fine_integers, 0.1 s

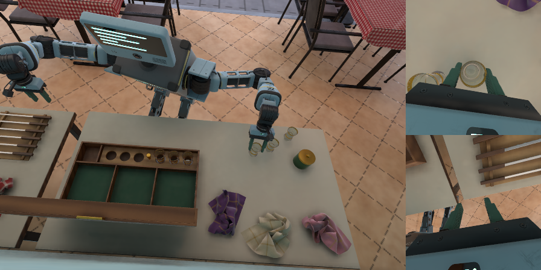R 492 -392 203, 0 0 -100, 29 -96 0, 50. L 294 631 77, 41 8 -91, 20 -98 0, 52. Base. Camera 855 486 1022, -49 -12 -86, -34 94 6
49177,-39153,20314,-31057,-4640,52,4977,29405,63052,7718,-30125,-3073,-6653,5231,0,0,0

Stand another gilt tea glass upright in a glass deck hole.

49152,-39151,20286,-31057,-4639,53,4977,29404,63052,8418,-30119,-3097,-6672,5016,-12,7,-1
